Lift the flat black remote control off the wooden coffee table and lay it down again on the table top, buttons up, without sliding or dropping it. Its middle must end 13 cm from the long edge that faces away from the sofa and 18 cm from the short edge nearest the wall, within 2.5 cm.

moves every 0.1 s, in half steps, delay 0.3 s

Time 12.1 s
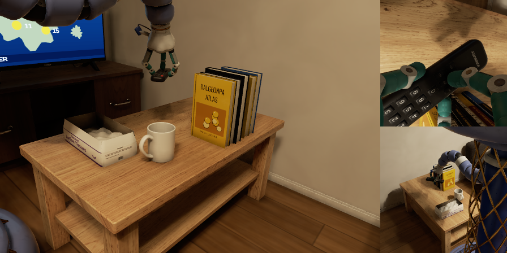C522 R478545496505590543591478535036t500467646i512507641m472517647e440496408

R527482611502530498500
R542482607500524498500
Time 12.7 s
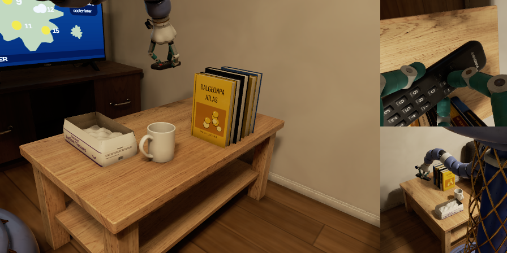C522 R484543521515590540597478512037t500467646i512507641m472516647e440485436

R570480563
R569480555
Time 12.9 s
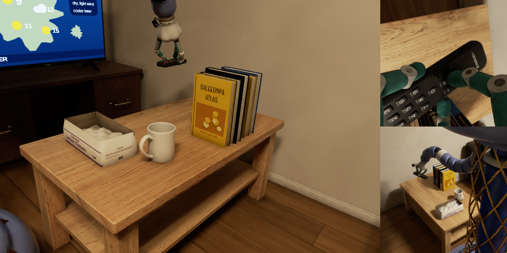C522 R491541531517590540597478509037t500467646i512507641m472516647e445480443

R564480546
R560480540
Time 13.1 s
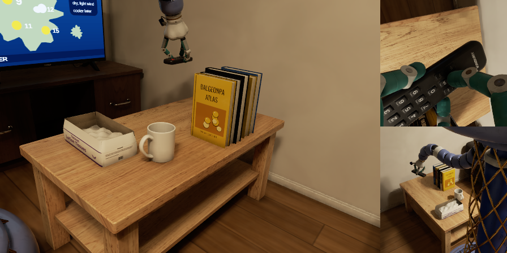C522 R496540535517590540597478509037t500467646i512507641m472516647e450474449

R551484531
R544486524m513483493
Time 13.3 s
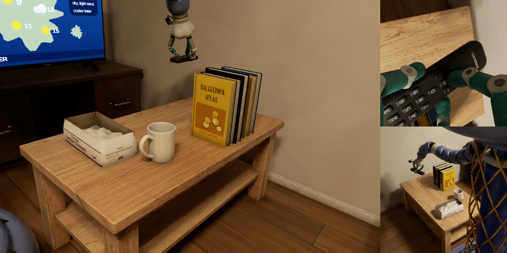C522 R501539540517590540597478509037t500467646i512507641m472516647e455468454

R531490515
R517492508
